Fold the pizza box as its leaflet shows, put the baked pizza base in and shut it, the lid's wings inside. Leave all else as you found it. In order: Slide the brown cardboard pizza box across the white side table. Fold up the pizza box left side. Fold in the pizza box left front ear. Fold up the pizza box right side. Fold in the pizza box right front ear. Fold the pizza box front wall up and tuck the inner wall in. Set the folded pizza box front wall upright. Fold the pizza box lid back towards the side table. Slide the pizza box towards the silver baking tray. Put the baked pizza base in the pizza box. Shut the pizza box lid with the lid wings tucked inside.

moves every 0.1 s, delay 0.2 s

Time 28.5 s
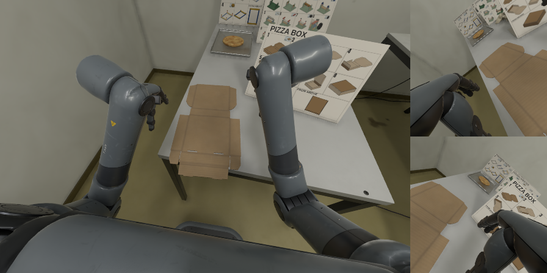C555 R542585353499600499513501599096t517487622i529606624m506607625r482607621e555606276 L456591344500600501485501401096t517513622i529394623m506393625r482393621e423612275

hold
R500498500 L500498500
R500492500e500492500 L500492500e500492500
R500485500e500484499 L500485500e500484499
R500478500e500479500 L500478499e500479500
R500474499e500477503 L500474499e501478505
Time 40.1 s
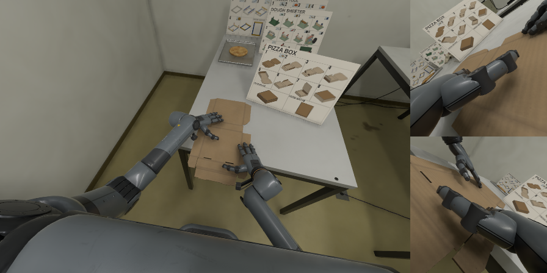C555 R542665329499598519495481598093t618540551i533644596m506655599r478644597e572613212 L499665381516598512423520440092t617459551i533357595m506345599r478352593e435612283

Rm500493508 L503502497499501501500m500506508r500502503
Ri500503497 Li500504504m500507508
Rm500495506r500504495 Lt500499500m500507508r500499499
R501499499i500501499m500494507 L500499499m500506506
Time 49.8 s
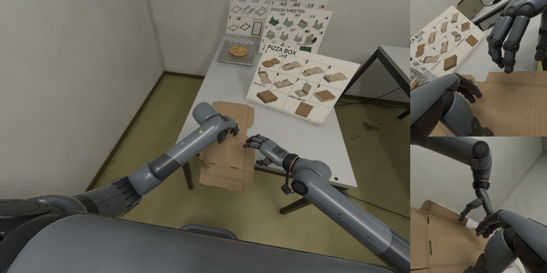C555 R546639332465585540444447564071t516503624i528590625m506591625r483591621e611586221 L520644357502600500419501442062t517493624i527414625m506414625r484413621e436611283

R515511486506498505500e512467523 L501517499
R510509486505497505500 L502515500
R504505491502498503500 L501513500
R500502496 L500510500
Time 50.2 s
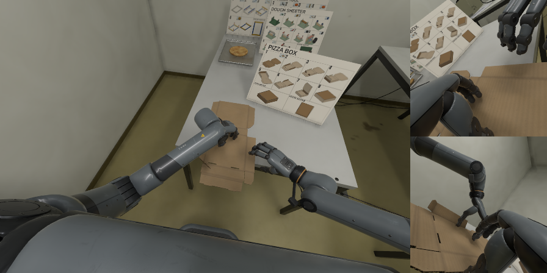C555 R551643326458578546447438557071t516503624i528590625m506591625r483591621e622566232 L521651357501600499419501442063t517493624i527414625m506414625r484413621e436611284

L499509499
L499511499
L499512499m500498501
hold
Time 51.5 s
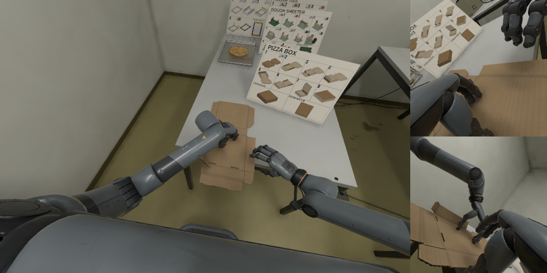C555 R551644325456577547447436556071t516503624i528590625m506591625r483591621e622565234 L522653358502600500419502441063t517494623i527413625m506415624r484413621e437611284

R500501502 Lm500495501
R497512506 Lt500497501m500494502
R491528511
R483524513
R476508512
R481491508499500499500 Lm500493501
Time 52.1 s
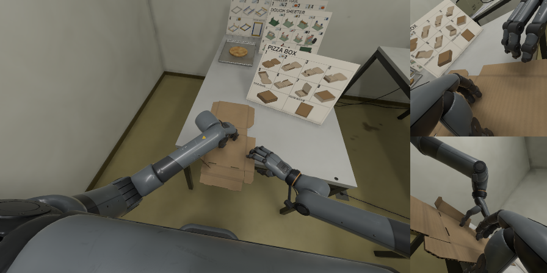C554 R548651328456577546447436556071t516503624i528590625m506591625r483591621e620571236 L522653358502600500419502441063t517493624i527413625m506414624r484413621e437611284

R491481504498500498500t501500500
R492476504498501498500
R487476506498500498500t503507501 Lm500492501
R478479506498499499500t503509501
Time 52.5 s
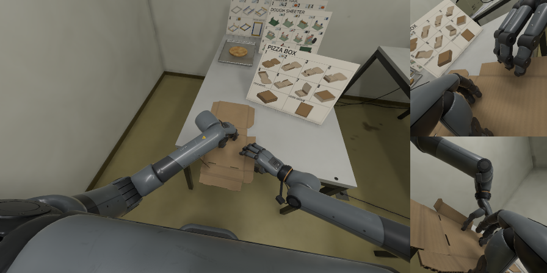C555 R542647330458579545446438557077t515497623i528590625m506591625r483591621e618576235 L521653358502600500419502441063t516494624i527413625m506415624r484413621e437611284

R476485507497500498500t504510501e458558462 Lt501496500
R479494507497501498500t504511501e452556469 Lm500492502
R481501508498501498500t504513501 Lt503495500m500492502
R481506507498501499500t504514501 Lt504495500m500492502
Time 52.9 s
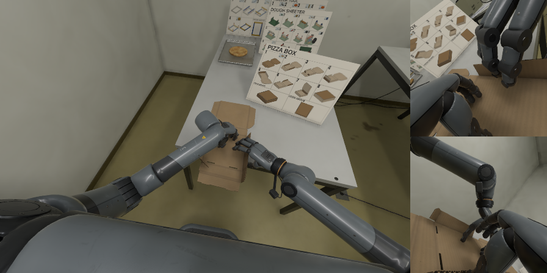C554 R533641333461582542443442559077t516497623i528590625m506591625r483591621e604595222 L521653358502600501419502442064t514494623i527413625m506414624r484413621e437611284

R484509506498501499500t504514501
R489508504t504514501 Lt505495500
Rt504514501
R505498499501500502500t504515501 Lt506496501
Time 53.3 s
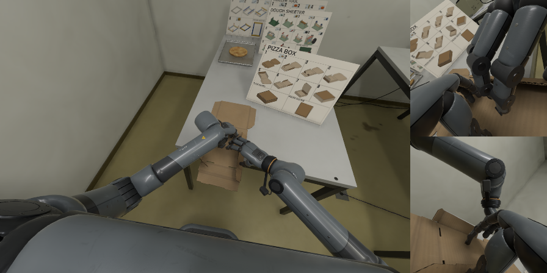C554 R527643334463584540442446561075t516499623i528590625m506591625r483591621e596603221 L521653358502600501419502442064t515493623i527413625m506413625r484413621e436612284

R516489494502500504500t505515501
R523491486502501504500
R525498478t503505500
R519506472501503501500t501501500 Lt506496501
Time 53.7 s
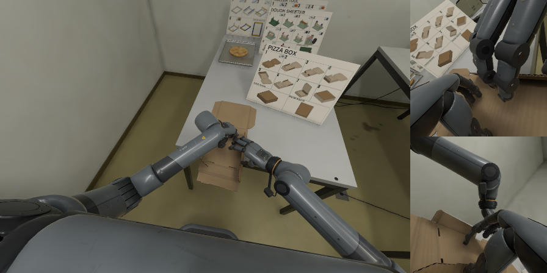C555 R532640332462583541443444560063t518510624i528590625m506591625r483591621e600599220 L522653358502600501419502442063t516493623i527413625m506413625r484413621e437611284

R509510468500505500500t499495500
R497510476499505500500t497491500 Lm500492501
R488507490499505500500t497491500 L500512498
R481504502499505500500t498493500 Lt506497500
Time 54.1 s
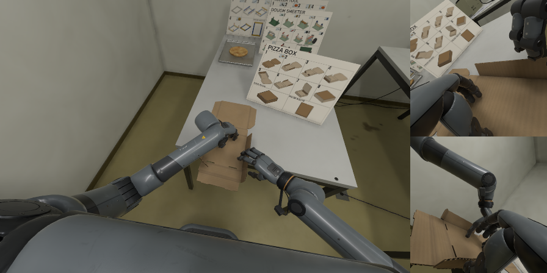C554 R538642319463582544447443562063t520511624i528590625m506591625r483591621e607588210 L521653358502600501419502442063t516493624i527413625m506413625r484413621e437611284

R477503508499507500500
R478501515500508500500 Lm500493501
R481500521500508500500 Lt505497500
R487501524500508500500
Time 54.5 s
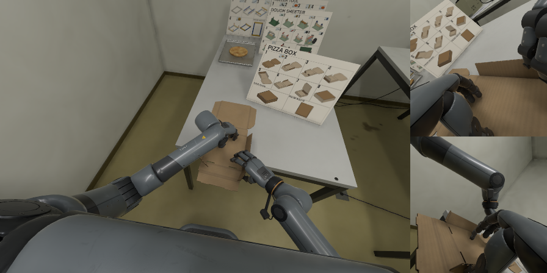C555 R529644320467582547453443567072t517502624i528590625m506591625r483591621e587601199 L521653358502600501419502442063t517493624i527413625m506413625r484413621e437611284

R494501523500507500500t500502500 Lm500494501
R502501520500506500500t500502499 L500512498t504498500
R507501518500505500500
R507501512500503500500
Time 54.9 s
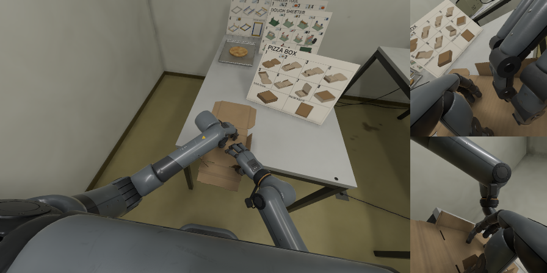C555 R525643329473582550460443572072t517502624i528590625m506591625r483591621e566611201 L522653358502600501419502442063t518492624i527413625m506413625r484413621e437611284

Rt500502500 Lt503499500
R502499494
R501496482501498501500e508491483 Lm500495501
R502492478501497501500 Lt502499501
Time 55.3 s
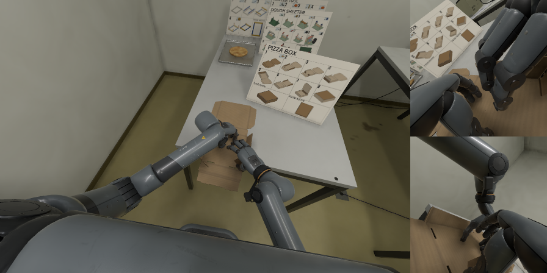C555 R527643332474582551463443573071t517503623i528590625m506591625r483591621e562613204 L521653358502600501419502442063t518493623i527413625m506413625r484413621e437611284

R504486480501497500500
R505483483500497500500t500499501
R505482485500497500500 Lt502499501
R504486490t500499500
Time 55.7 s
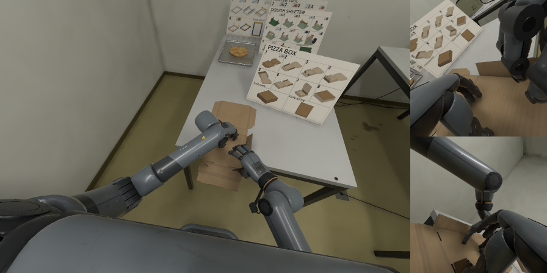C555 R528638323472581551460442571070t517504623i528590625m506591625r483591621e566608196 L521653358502600501419502442063t518493624i527413625m506413625r484413621e437611284

R502494497 Lt501499500
hold
Lt501500500
Lm500496501
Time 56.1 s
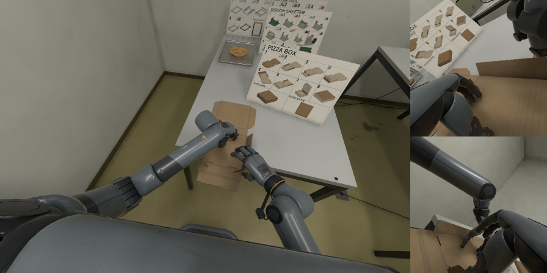C555 R529633319471581551459442570071t517503623i528590625m506591625r483591621e570605192 L521653358502600500419502442063t518493624i527413625m506413625r484413621e437611284

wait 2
R501501501
Lt501500500
Lt500500501
R501501502 Lt500500501
Lt499500500
R502504497t500497500i500504500m500504500r500503500 L498506499498501501500t500505499i500496500m500491500r500496500
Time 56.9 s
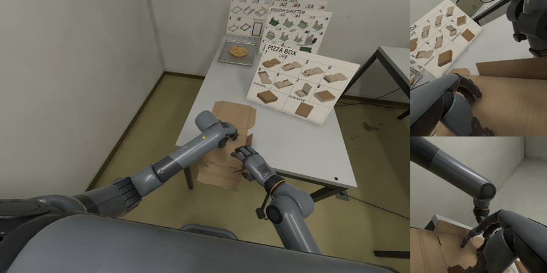C555 R529634319471581551459442570071t517503623i528590625m506591625r483591621e570605192 L522653358502600501419502441063t517493624i527413625m506413625r484413621e437611284

R505512482500499501500t500491500i501509500m500509500r499508500 L494488501498503502500t500512499i501490500m500484500r499490500
R508519469501498501500t500486499i501513499m500514500r499511500 L489471505498506504500t500517499i501485500m500477499r499485500
R509521463502497501500t500488499i501511499m500513500r499512500 L480464511497512508500t500516498i501488500r499487500
R510522461502497501500i501507499 L473470515495518511500m500494499
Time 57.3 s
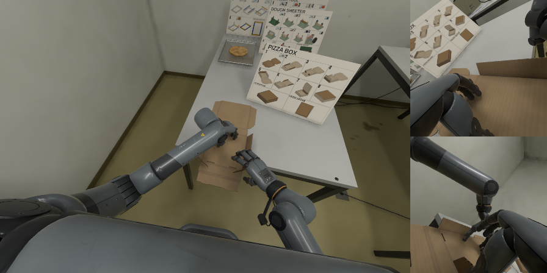C555 R530637313470581551459441569083t517497623i528597625m506597625r483596621e573601188 L520649357499600499417499444080t517500624i528407625m506401625r483406622e436611284

R510522461501498501500t500497499r500505500 L472479518495520511500i500496499m500501501r499494499
R510522463501498501500 L478490517495521510500i500497499m500503501
R510522462501498501500 L488506514497522507500
R510522461501498501500 L496518511499520504500
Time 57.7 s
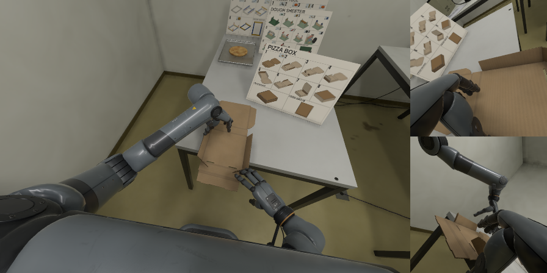C555 R534646297467579552457439566096t517488622i529606623m506607625r482607621e593584184 L508638364484599495407483467096t517513622i529396624m506391624r482394621e432602297

R509522462502497501500 L500523505500511502500
R508519467 L500523501500504500500
R505511481 L499524500
R501504494500499501500 L499520499500500498500
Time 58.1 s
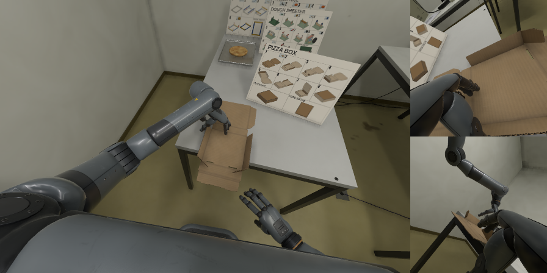C555 R539655280465577553455437563096t517487622i529606623m506607625r482607621e606572190 L506646368477597498403477490096t517513622i529394624m506392625r482393621e435597304

R499501500 L499512499
L498510499
hold
hold
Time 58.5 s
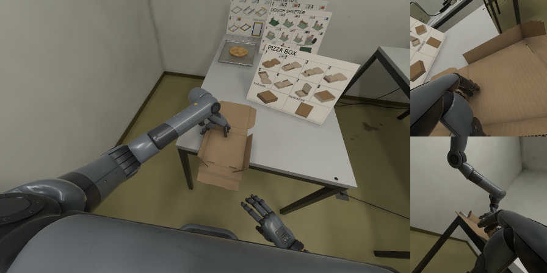C555 R539657278463577553456436562096t517487622i529606623m506607625r482607621e608571193 L507651368481598499402481490096t517513622i529394624m506394624r482393621e435598303

Lm500497501
Lm500496501
R500500501
Lm500495501
hold
hold
Lm500494500
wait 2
Lm500493500
hold
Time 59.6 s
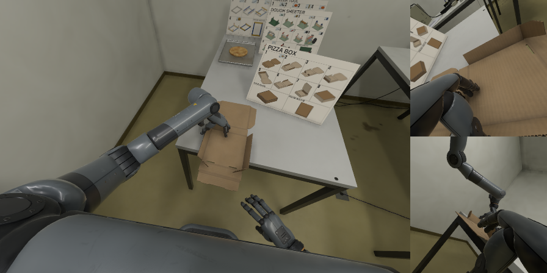C555 R539657278463577553456436563096t517487622i529606623m506607625r482607621e608571192 L507650368482598499402482490096t517513622i529394624m506394625r482393621e435599302

hold
Lm500492500
hold
hold
Lm500492499
hold
Lm500491499
hold
Lm500491499
hold
hold
hold
Lm500490498
hold
hold
hold
hold
hold
Lm500490499
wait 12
Lm500489499
hold
hold
hold
Lm500489498
hold
hold
hold
hold
hold
hold
hold
Lm500489497
hold
hold
hold
hold
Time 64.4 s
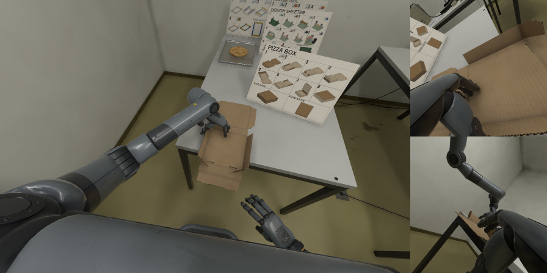C555 R539657278463577553456436563096t517487622i529606623m506607625r482607621e608571192 L507651368482598499402482490096t517513622i529394624m506393624r482393621e435599302

Lm500490499
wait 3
Lm500490499
hold
hold
Lm500490499
hold
hold
Lm500490499
hold
R500504502
R500520505502500501500
R499535507504500503500
R498541507504500503500 Lm500490499
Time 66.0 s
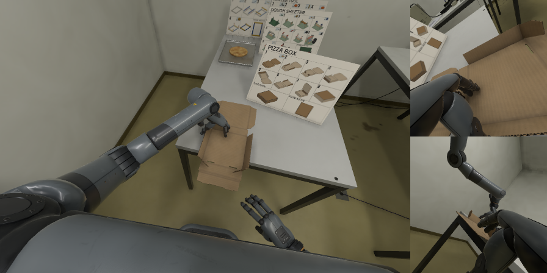C554 R539658278463576553456436562096t517487622i529606623m506607625r482607621e608571193 L507650369482598499402482490096t517513622i529394624m506393625r482393621e435599303

R496537510504499503500
R490523525
R485509538e491523518
R483498533e493515511
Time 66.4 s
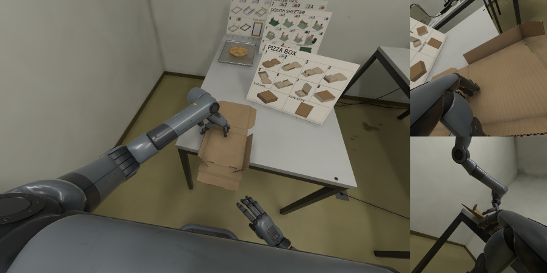C554 R537674282460571558458430557096t517487622i529606623m506607625r482607621e604586200 L507650369482598499402482490096t517513622i529394624m506393625r482393621e435599303

R485491520e494507501
R490484507498501499500e496497488
R494477499496502498500e496490477
R496472497494503496500e492486469
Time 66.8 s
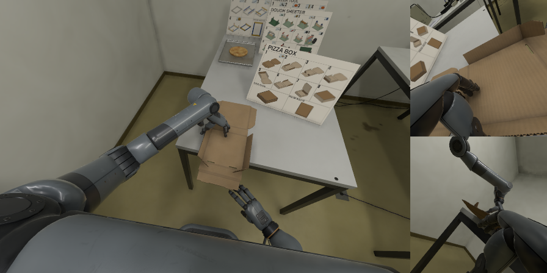C555 R530672294460571557458430558096t517487622i529606623m506607625r482607621e600593204 L507650369482598499402482490096t517513622i529394624m506393625r482393621e435599302

R495469499493503495500
R495472504492503495500 Lm500490498
R496477507491503495500
R496478509491503494500
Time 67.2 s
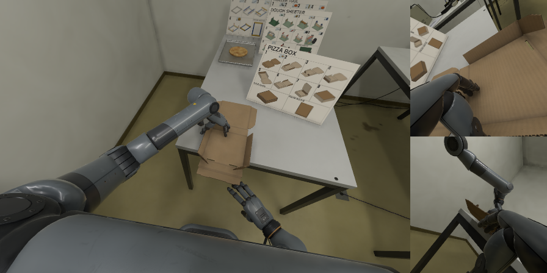C554 R528660292466579552457438566096t517487622i529606623m506606625r482607621e596588192 L507650369482598500402482490096t517513622i529394624m506392625r482393621e435599303

R496479509491503494500m500501499
R497482509490504494500
R498485510490504494500r500503499
R498485510490504495500 Lm500491499
